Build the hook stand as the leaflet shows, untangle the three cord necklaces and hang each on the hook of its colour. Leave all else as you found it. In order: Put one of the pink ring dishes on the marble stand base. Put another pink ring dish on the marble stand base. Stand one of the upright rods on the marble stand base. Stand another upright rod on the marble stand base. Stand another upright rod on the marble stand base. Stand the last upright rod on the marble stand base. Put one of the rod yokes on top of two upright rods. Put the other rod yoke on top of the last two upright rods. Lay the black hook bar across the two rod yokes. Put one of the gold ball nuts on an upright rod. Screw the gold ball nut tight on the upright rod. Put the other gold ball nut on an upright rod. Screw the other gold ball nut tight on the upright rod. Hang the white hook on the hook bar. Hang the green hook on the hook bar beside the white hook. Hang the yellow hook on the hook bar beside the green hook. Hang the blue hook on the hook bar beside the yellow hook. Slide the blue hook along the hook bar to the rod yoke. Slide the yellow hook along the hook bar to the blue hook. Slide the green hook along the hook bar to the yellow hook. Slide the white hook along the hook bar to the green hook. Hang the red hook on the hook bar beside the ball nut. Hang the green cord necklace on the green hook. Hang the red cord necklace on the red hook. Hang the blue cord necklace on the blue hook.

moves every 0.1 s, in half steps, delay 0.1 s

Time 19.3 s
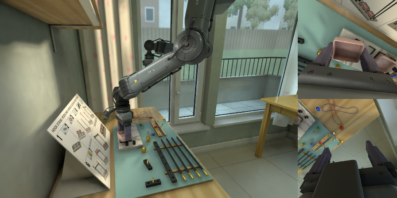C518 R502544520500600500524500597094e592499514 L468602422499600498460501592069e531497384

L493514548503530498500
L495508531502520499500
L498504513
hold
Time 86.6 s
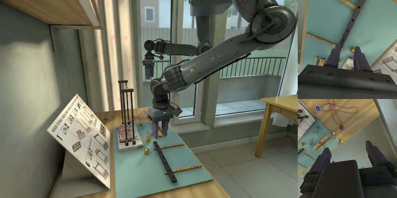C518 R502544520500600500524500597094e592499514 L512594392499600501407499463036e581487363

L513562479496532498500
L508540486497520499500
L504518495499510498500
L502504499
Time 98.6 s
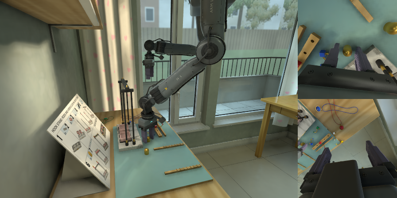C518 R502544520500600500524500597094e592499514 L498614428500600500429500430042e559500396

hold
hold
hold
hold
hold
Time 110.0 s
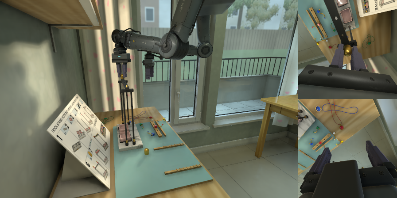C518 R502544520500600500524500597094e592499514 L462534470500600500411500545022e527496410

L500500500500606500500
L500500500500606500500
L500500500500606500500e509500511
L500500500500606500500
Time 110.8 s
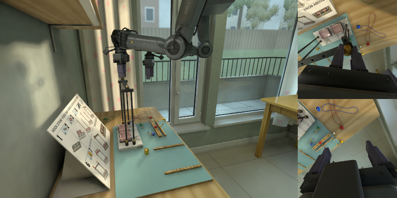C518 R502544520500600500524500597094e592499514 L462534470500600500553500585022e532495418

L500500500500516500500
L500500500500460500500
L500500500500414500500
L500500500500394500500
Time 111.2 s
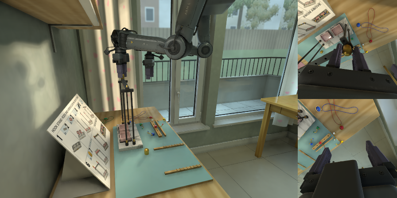C518 R502544520500600500524500597094e592499514 L462534470500600500516500599031e532495417

L500500500500390500500
L500500500500392500500
L500500500500392500500e482500478
L500500500500392500500
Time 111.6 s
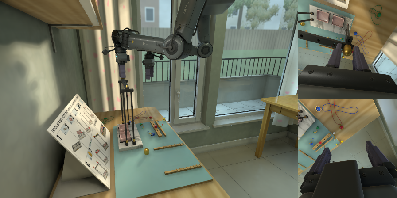C518 R502544520500600500524500597094e592499514 L462534470500600501438499579031e529496412

L499500498500394500500
L500500500499394498500
L500500500499392498500
L500500500500392500500
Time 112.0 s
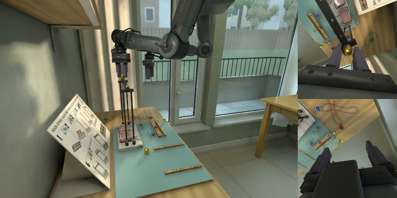C518 R502544520500600500524500597094e592499514 L462534470500600500402500519031e526495410

L500500500500400500482
L500500500500436500500
L500500500500484500500
L500500500500542500500
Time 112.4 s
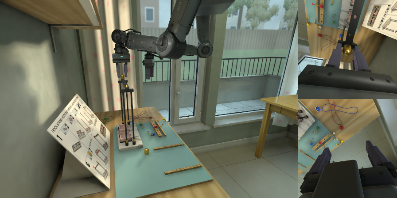C518 R502545520500600500524500597094e592499514 L462534470500600500403500476026e523495409

L500500500500586500500
L500500500500604500500
L500500500500608500500
L500500500500608500500e511504507
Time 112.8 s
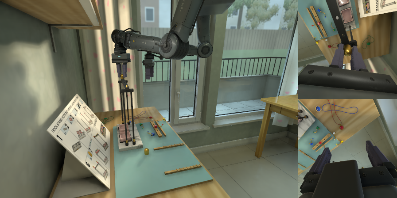C518 R502544520500600500524500597094e592499514 L462534470500600500409500542022e527496411

L500500500500608500500
L500500500500608500500
L500500500500608500500
L500500500500608500500
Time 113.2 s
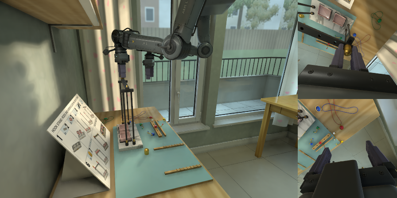C518 R502544520500600500524500597094e592499514 L462534470500600500470500595022e530496413

L500500500500608500500
L500500500500608500500
L500502500500600500510
L500502500500564500509
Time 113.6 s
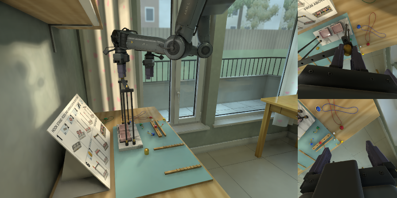C518 R502544520500600500524500597094e592499514 L462534470500600500553500585022e532495418

L500500500501516502500
L500500500501458502500
L500500500500414500500
L498500501500396500500
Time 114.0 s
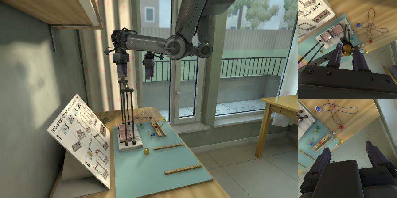C518 R502544520500600500524500597094e592499514 L462535470500600500516500599031e532496416

L498500501500392500500e487502478
L500500500500392500500
L500500500500392500500
L500500500500392500500
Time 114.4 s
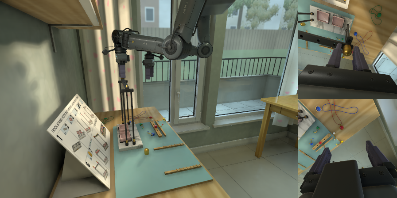C518 R502544520500600500524500597094e592499514 L462535470500600500447500585031e529496412

L500500500500392500500
L501500497500392500500
L500500500500392500500
L500500500500394500500e476494491
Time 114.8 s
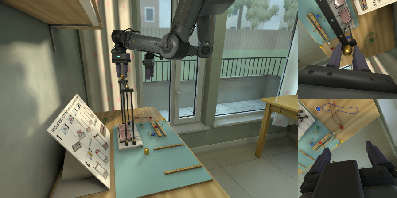C518 R502545520500600500524500597094e592499514 L462535470500600500402500518031e526496410

L500500500500400500482
L500500500500436500500
L500500500500476500500
hold
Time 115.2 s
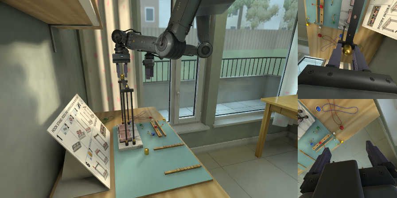C518 R502545520500600500524500597094e592499514 L462535470500600500405500469031e523495409

hold
hold
hold
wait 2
L500500500500546500500
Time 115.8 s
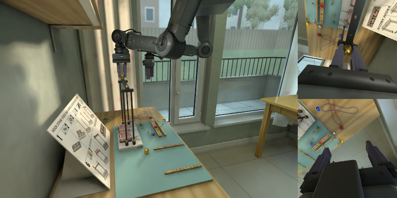C518 R502544520500600500524500597094e592499514 L462535470500600500405499470022e523495409

L500500500500592500500
L500500500500606500500
L500500500500606500500
L500500500500608500500
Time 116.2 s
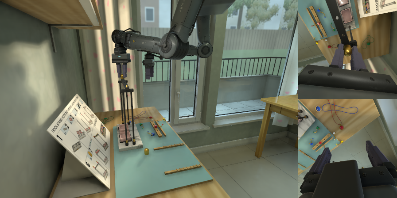C518 R502544520500600500524500597094e592499514 L462535470500600500409500542022e527496410

L500500500500608500500
L500500500500608500500e510500510
L500500500500608500500
L500500500500608500500
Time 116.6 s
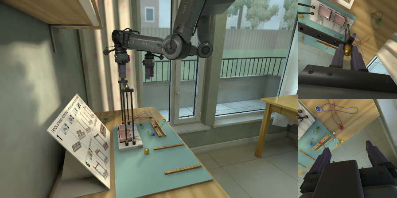C518 R502544520500600500524500597094e592499514 L462535470500600500480500598022e530496413

L500500500500608500500
L500500500500608500500
L500500500500600500510
L500500500500562500509
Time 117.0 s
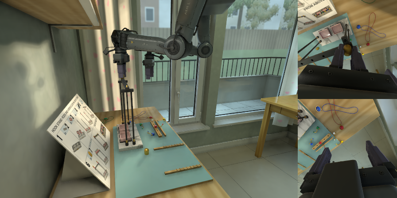C518 R502545520500600500524500597094e592499514 L462535470500600500548500588022e532495418

L500500500500516500500
L500500500500460500500
L500500500500414500500
L499500498500394500500
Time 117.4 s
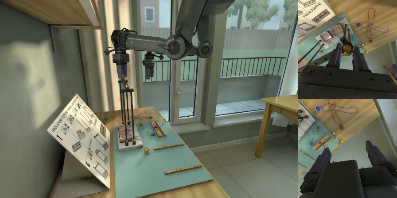C518 R502544520500600500524500597094e592499514 L462535470500600500527500596031e532495417

L498500501500392500500
L498500501500392500500e484502477
L500500500500392500500
L502500499500392500500
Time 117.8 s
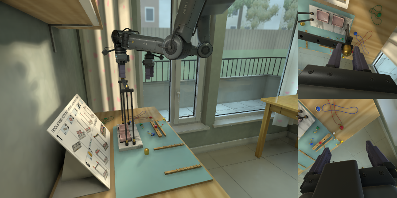C518 R502545520500600500524500597094e592499514 L461535470500600500447500585031e529496412

L501500502500392500500
L500500500500392500500
L500500500500394500500
L500500500499392498500
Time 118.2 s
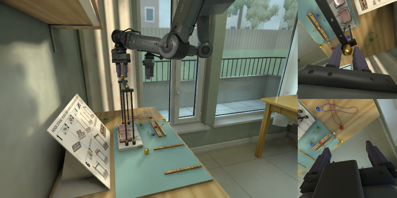C518 R502544520500600500524500597094e592499514 L462535470500600500400500509031e526495410

L500500500499400498482
L500500500500436500500
L500500500500484500500
L500500500500542500500
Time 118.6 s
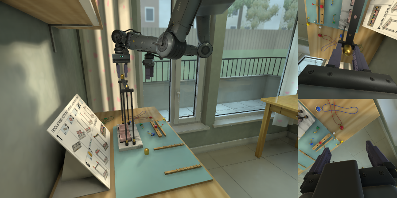C518 R502545520500600500524500597094e592499514 L462535470500600500404500472031e523495409

L500500500500586500500
L500502500500604500500e515504505
L500500500500608500500
L500500500500608500500
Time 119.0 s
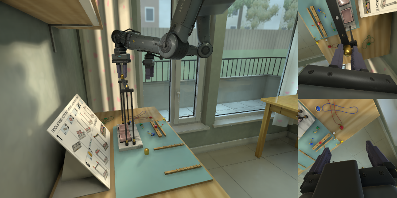C518 R502545520500600500524500597094e592499514 L462535470500600500409500542022e527496410

L500500500501608502500
L500500500501608502500
L500500500500608500500
L500500500500608500500
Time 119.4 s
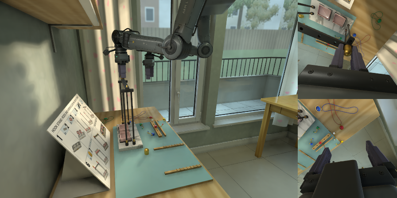C518 R502544520500600500524500597094e592499514 L462535470500600500470500595022e530496413

L500500500500608500500
L500500500500608500500
L498500501500600500510e504496514
L500500500500564500509
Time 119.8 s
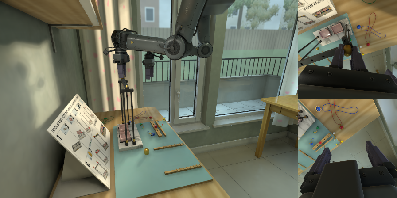C518 R502544520500600500524500597094e592499514 L462535470500600500547500588022e532495417

L500500500500518500500
L500500500500460500500
L500500500500414500500
L500500500500394500500
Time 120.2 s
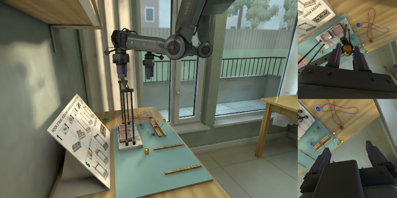C518 R502545520500600500524500597094e592499514 L462535470500600500517500599032e532496416

L498498501500390500500
L498498501500392500500
L500500500500392500500
L502502499500392500500
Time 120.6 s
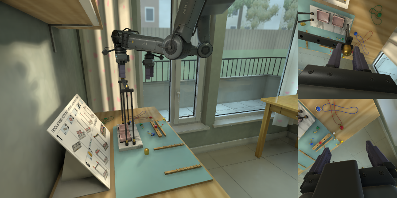C518 R502544520500600500524500597094e592499514 L462535470500600500447500585031e529496413

L500500500500394500500
L500500500500392500500e478498485
L500500500500392500500
L500500500500392500500
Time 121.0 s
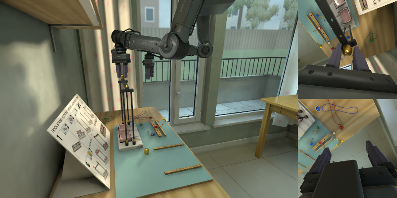C518 R502545520500600500524500597094e592499514 L462535470500600500402500518031e525495410

L500500500500400500482
L500500500500436500500
L500500500500476500500
hold
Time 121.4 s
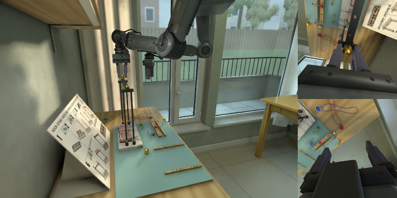C518 R502544520500600500524500597094e592499514 L462535470500600500405500469022e523495409

hold
hold
hold
L500500500500546500500
L500500500500592500500
